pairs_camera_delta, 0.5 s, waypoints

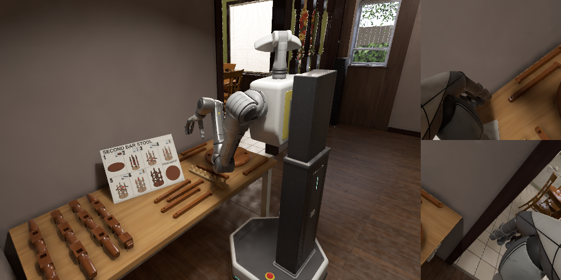R 350 -262 1817, 4 92 38, -71 -24 66, 104, tips 9 -10 133, 25 112 135, 7 113 135, -11 113 131. L -84 -36 1500, 4 92 38, 71 24 -66, 104, tips 9 10 133, 25 -112 135, 6 -113 135, -11 -113 131. Base. Camera 1411, -4 -92 -39

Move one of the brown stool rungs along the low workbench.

R: position x=-1 y=-1 z=-2 rotation rx=+0.2 ry=+0.0 rz=+0.0 | L: position x=-1 y=+0 z=-2 rotation rx=+0.2 ry=+0.0 rz=+0.0 | base forward=+6 left=-20 turn_left=+0.7
